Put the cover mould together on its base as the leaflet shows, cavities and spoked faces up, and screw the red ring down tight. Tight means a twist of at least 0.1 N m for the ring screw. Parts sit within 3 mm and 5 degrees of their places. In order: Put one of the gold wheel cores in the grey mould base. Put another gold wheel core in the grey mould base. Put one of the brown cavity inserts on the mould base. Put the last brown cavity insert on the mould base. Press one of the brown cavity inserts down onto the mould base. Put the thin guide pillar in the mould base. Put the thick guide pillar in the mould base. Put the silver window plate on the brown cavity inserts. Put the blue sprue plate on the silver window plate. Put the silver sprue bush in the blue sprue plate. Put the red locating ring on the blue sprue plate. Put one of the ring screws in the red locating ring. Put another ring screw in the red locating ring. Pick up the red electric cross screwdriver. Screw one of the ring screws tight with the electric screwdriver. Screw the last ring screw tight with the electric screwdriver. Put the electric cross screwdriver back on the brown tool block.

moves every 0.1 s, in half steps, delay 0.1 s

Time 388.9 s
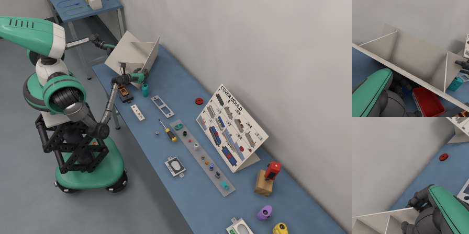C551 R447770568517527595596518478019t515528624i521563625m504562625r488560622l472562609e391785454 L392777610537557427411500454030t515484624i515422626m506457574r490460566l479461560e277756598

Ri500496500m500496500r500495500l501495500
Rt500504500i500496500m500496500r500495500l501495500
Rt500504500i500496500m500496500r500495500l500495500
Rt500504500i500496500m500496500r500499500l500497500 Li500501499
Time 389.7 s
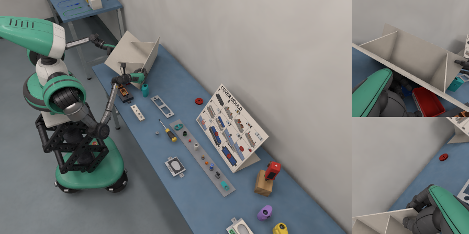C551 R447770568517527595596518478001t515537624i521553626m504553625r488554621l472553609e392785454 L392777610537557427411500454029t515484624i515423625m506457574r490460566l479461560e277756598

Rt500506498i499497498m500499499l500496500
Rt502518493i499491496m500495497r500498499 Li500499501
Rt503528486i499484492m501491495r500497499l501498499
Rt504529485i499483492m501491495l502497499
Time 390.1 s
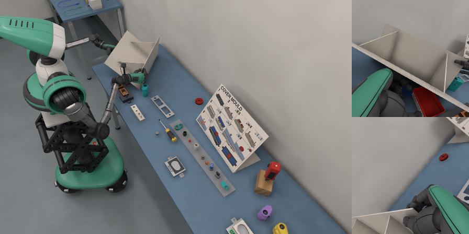C551 R447770568517527595596518478000t515539624i521552625m504553625r487553621l472552610e392785454 L392777610537557427411500454030t515484624i515422625m506457574r490460566l479461560e277756598

Rt504529485l501497499
Rm500492496r501497499l500498499
Rl501497499
Rt504529486
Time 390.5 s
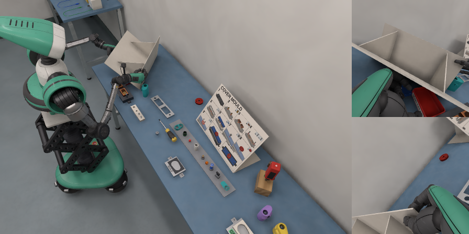C551 R447770568517527595596517478000t515540623i517552625m505552625r488553621l472551609e392785454 L393777610537557427411500455030t515484624i515422626m506457574r490460566l479461560e277756598

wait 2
R502500498500500504500
R506502497501500506500
R508502497501502508500
R508502497503502508500
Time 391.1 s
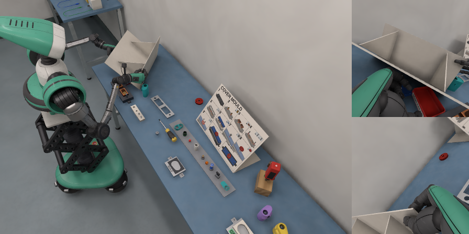C551 R448771568516527595596520478000t515540624i517551625m505552624r488552621l472551610e392785454 L392777610537557427411500455030t515484624i515422626m506457574r490460566l479461560e277756598

R508502497503500508500
R508502497
R508502497501500506500
R506502497501500506500
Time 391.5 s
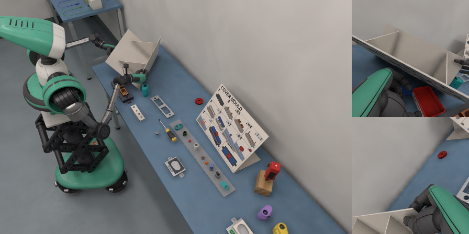C551 R449771568515526595595523479000t515539624i517551625m505552624r488552621l472551610e392785454 L392777610537557427411500455030t515484624i515422626m506457574r490460566l479461560e277756598

hold
hold
R500500500500502502500t503529486i502483493m500492497l501497499
hold
hold
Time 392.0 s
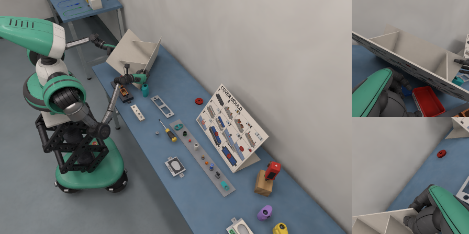C551 R450771567515526595594525478000t515539624i518551625m504552625r488552621l472551610e393785454 L392777610537557427411500455030t515484624i515422626m506457574r490460566l479461560e277756598

Rt502530485i498487493m500493496r500498499 L486490505
L471478513
L456464519502500498500
R498500500500500502500i501484493m501493497l501497499 L448456521506502495500
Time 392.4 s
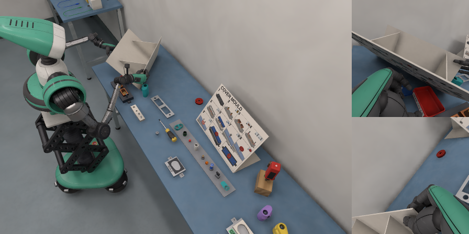C551 R450771568515526595594525478000t515539624i518551625m503552625r488552621l472551610e393785454 L389774611537557427411500454030t515484624i515422626m506457574r490460566l479461560e274754597

L446452522511504493500
L452452519517506490500
L461456516521506488500
Ri500486493 L469462513521506486500
